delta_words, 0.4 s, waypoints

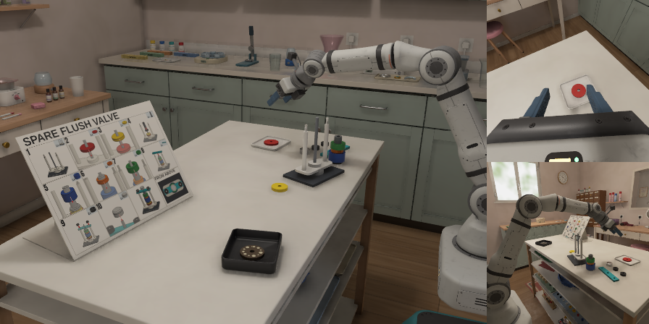R 125 407 1683, -47 67 57, 77 0 64, 67. Base. Camera 597, 0 35 93, 100 0 0

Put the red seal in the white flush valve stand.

R left 17 down 134 away 69 cw 1 B500500500
